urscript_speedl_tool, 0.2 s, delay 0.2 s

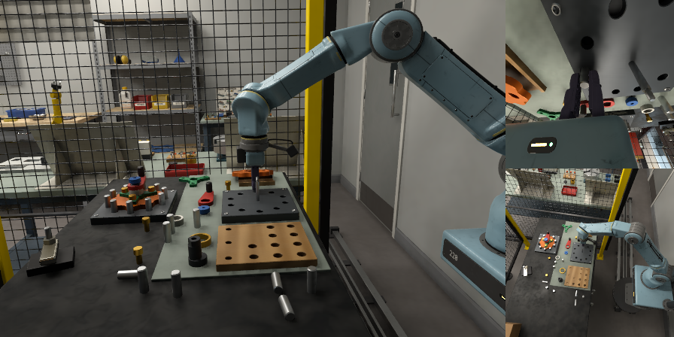R -1 279 856, 0 100 0, 7 0 -100, 13. Base. Camera 318, -1 27 96, 100 3 0

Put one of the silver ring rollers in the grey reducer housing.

speedl(in_tool([0.000, 0.000, 0.000, 0.00, 0.00, 0.00]), a=5)
rq_move(157)
set_base([0.000, 0.000, 0.00])
